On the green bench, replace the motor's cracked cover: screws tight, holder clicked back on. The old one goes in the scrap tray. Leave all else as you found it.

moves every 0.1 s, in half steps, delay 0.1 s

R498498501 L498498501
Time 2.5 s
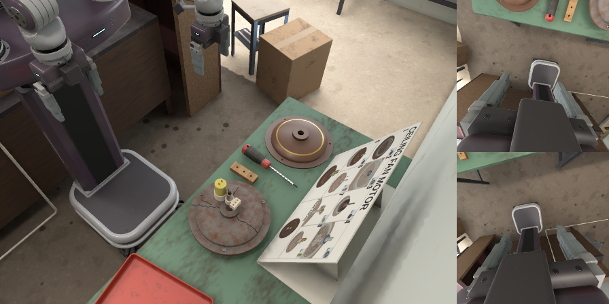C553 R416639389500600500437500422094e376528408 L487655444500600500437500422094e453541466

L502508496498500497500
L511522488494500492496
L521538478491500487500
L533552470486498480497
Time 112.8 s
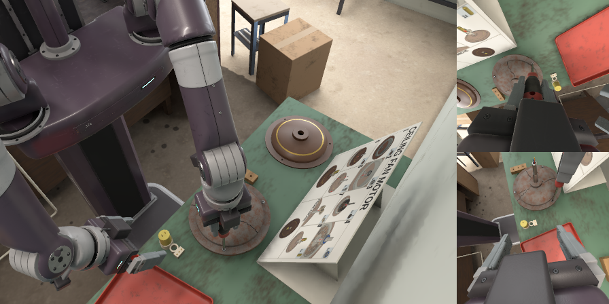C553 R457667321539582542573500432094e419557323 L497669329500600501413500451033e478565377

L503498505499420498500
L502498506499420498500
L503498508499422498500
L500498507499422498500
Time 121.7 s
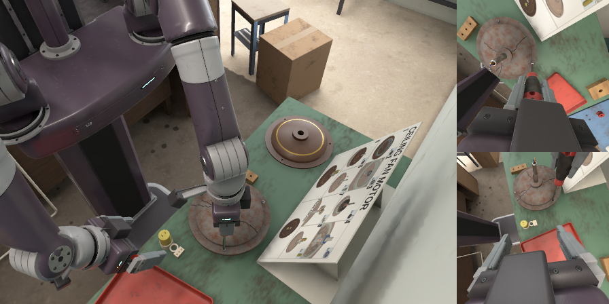C553 R457667321539582542573500432094e419558323 L498669331500600500520500402033e479564378

L498502508498420501500
L498502508498420501500
L496502505500420500500
L496502505500420500500
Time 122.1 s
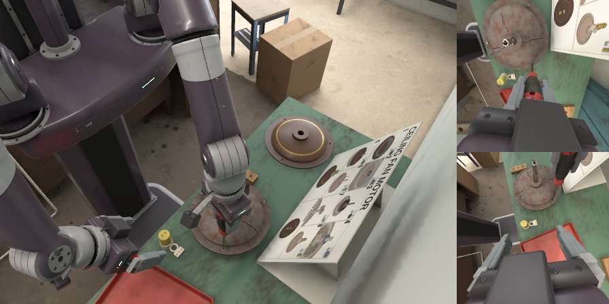C553 R457667321539582542573500432094e419558323 L497669332500600500571500430033e479563378

L498502504500420500500
L496502508497422499500
L496502508497424499500
L497500502500436500500
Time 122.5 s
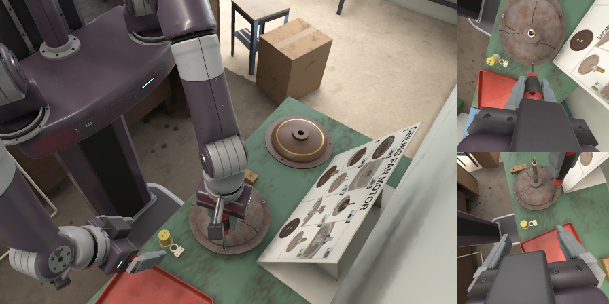C553 R457667321539582542573500432094e419558323 L497669332500600499598500480033e478562379

L500500500501454502500
L498496501500476500500
L499492503
L498488501499498498500
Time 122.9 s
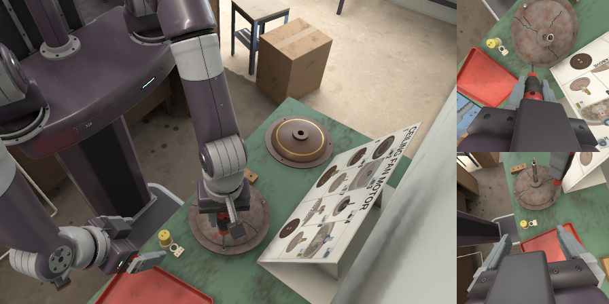C553 R457667321539582542573500432094e419558323 L496669332500600500600500509033e478562379

L498488501
hold
hold
L499498503
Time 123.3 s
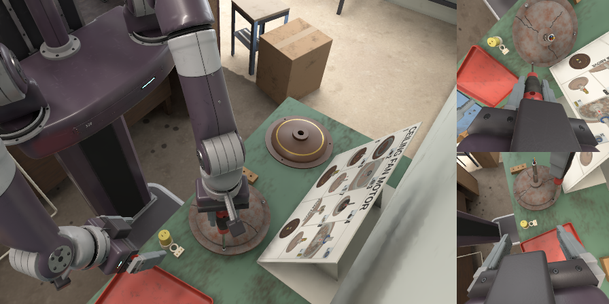C553 R457667321539582542573500432094e419557323 L496667332500600500600500509033e478562379

hold
L499496503500504500500
L499498503500518500500
L501498502500534500500
L503500501500554500500
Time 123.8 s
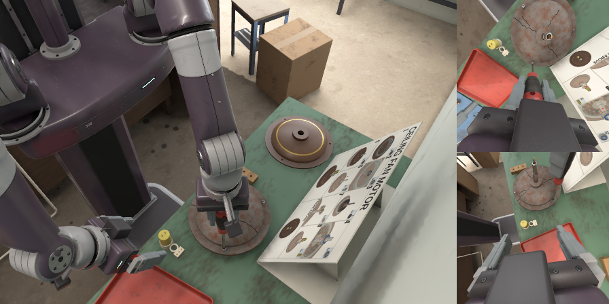C553 R457667321539582542573500432094e419557323 L496667332500600500600500496033e478562379

L504498499500570500500
L504498502500578500500
L505498504498578501500
L505498504498578501500
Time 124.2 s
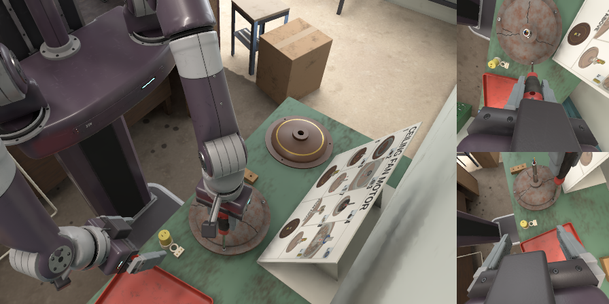C553 R457667321539582542573500432094e419557323 L497667332500600500583500445033e478562379

L504498499500578500500
L503498498500580500500
L501498497500580500500
L498498501499578498500
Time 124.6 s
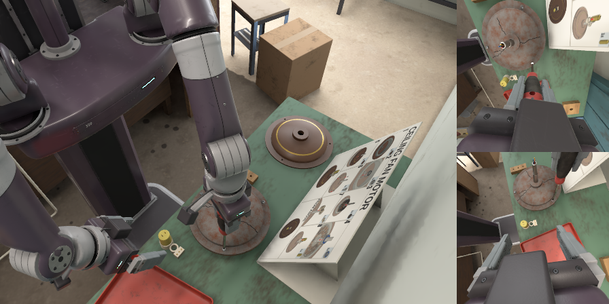C553 R457667321539582542573500432094e419557323 L498667331500600500539500408033e479563378

L498498501499578498500
L499498498500580500500
L499498498500580500500
L499498498500578500500
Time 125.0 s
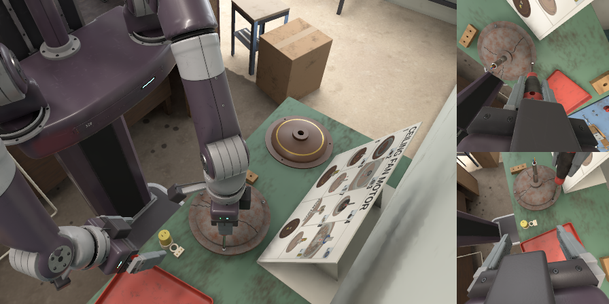C553 R457667321539582542573500432094e419557323 L498667330500600500481500402033e478563378

L497498499500578500500
L497498499500580500500
L497498499500580500500
L496498501500580500500
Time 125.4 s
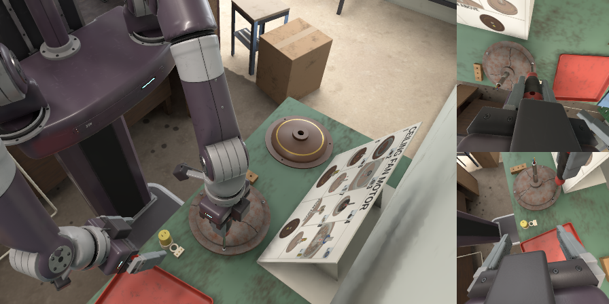C553 R457667321539582542573500432094e419557323 L497667329500600500430500429033e478564378

L496496501500580500500
L496496501500578500500
L496496501500578500500
L494498502500580500500
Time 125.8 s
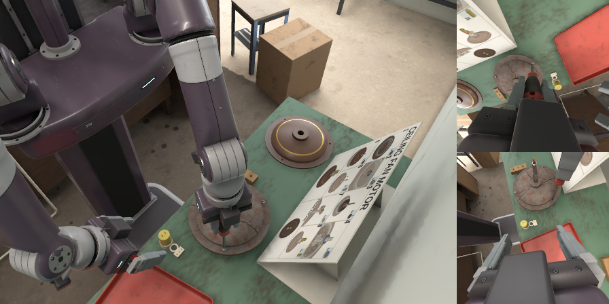C553 R457667321539582542573500432094e419557323 L496667329500600500402500480033e478564378

L496498501500580500500
L497498502500578500500
L493496505499578498500
L493496507499580498500
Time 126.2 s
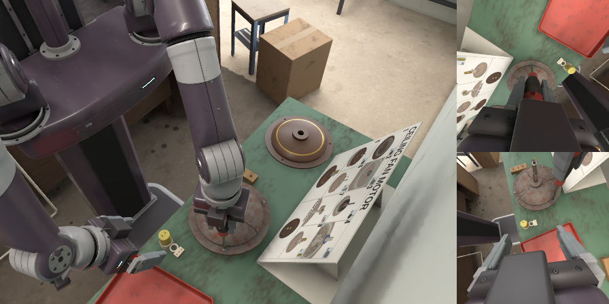C553 R457667321539582542573500432094e419557323 L495667329500600500407500537033e477563377

L497498507500580500500
L498498508500580500500
L498498508500578500500
L497498507500578500500
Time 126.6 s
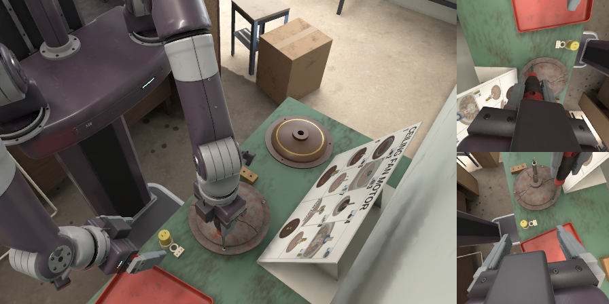C553 R457667321539582542573500432094e419557323 L495667330500600500444500583033e477563378

L499498506500576500500
L499498506500564500500
L499500506500546500500
L499502506500524500500
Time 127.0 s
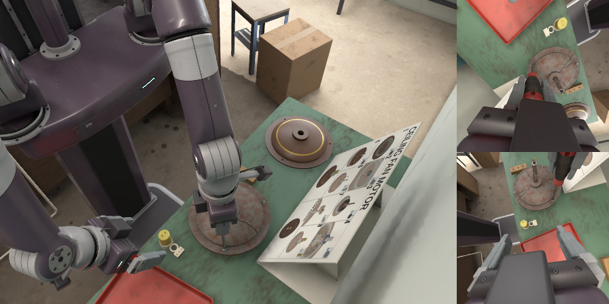C553 R457667321539582542573500432094e419557323 L495667330500600500487500599033e477562378

L498504504
L498506504
L499506503
L499502506497484499500
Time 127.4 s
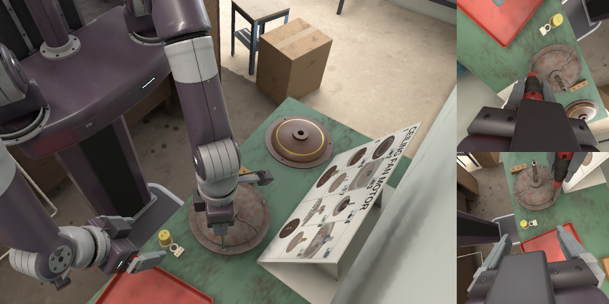C553 R457667321539582542573500432094e419557323 L494669330500600500491500600033e477563378

L501502504497466499500
L502502499500444500500
L503502498501428502500
L502502499500422500500
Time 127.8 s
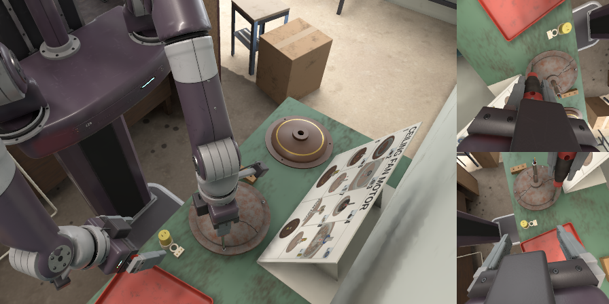C553 R457667321539582542573500432094e419558323 L495669330500600500455500589033e477564378

L504502499500420500500
L504502499500418500500
L501502502499418498500
L502502503499420498500
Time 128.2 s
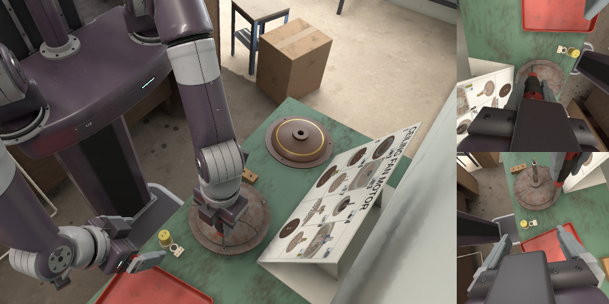C553 R457667321539582542573500432094e419558323 L495669329500600500413500549033e477564377

L504502502500420500500
L504502502500420500500
L505500504500420500500
L505502504500418500500
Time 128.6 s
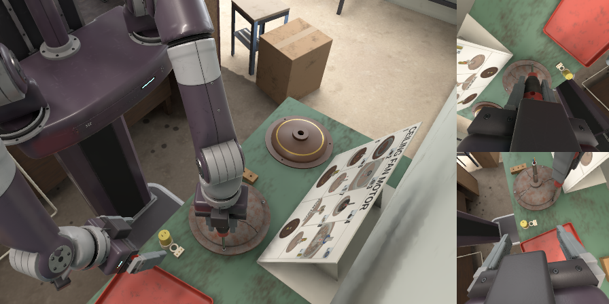C553 R457667321539582542573500432094e419558323 L496669329500600499400500493033e478564377

L505502504500418500500
L504502502502420499500
L505502507500420500500
L505500507500420500500
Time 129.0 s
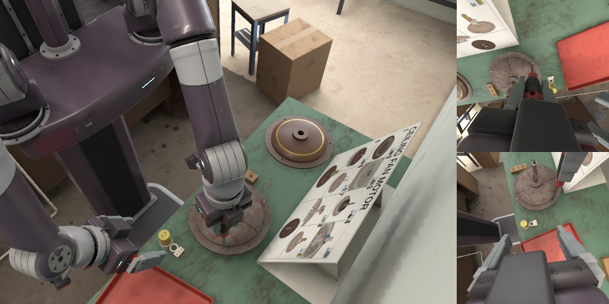C553 R457667321539582542573500432094e419558323 L497669329500600500421500439033e478564377

L505500507500418500500
L503502508500418500500
L503502508500420500500
L502502506502420499500
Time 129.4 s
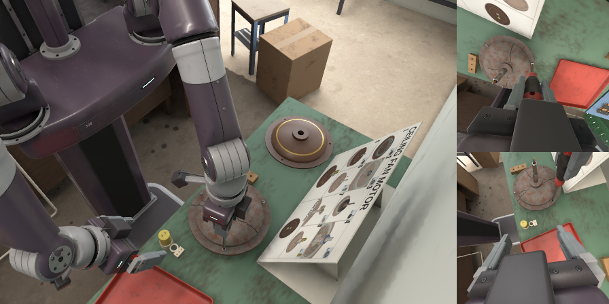C553 R457667321539582542573500432094e419558323 L498669330500600499469499405033e479564378

L500502507502420499500
L501500509500420500500
L500500507500420500500
L498500508500420500500
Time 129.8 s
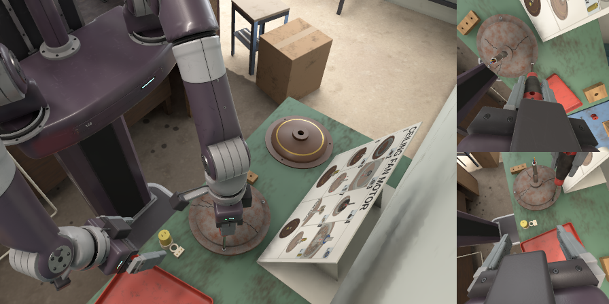C553 R457667321539582542573500432094e419558323 L498669331499600500527500404033e479564378

L497500509499420498500
L498500508500420500500
L497500507500422500500
L495502506500422500500
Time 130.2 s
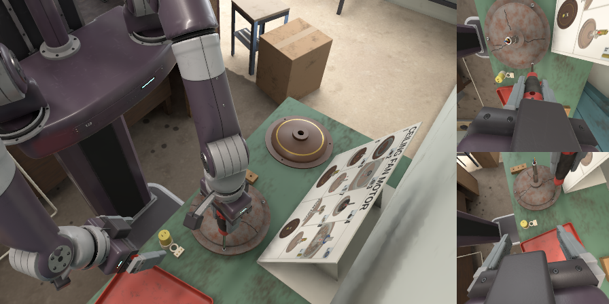C553 R457667321539582542573500432094e419558323 L497669332500600500576500435033e479563379

L495502506500420500500
L495502506500420500500
L495502503500424500500
L495502503500438500500
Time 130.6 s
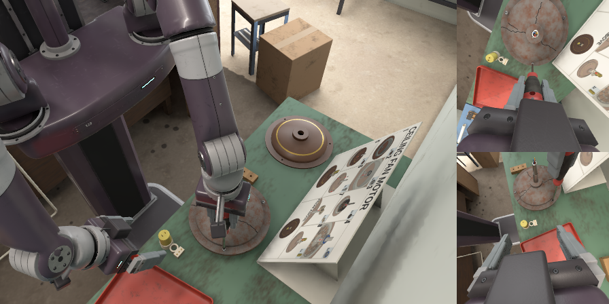C553 R457667321539582542573500432094e419558323 L496669332500600500599499488033e478562379

L497502502500454500500
L498498504500476500500
L499494503
L499490503
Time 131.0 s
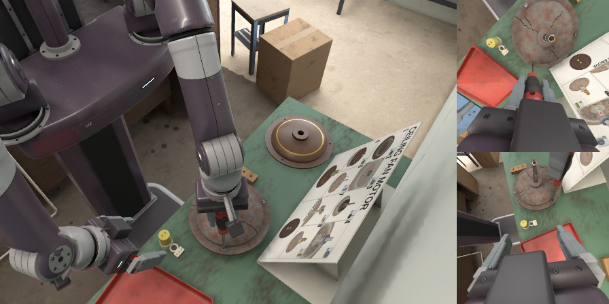C553 R457667321539582542573500432094e419558323 L496668332500600500600500509033e478562379

L498488504500500500500
hold
hold
hold
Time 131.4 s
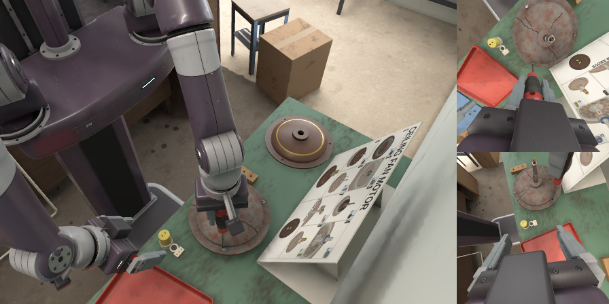C553 R457667321539582542573500432094e419557323 L496667333500600500600500509033e477561379

hold
L501498502500516500500
L503498501500536500500
L504498502500556500500
L504498502500570500500
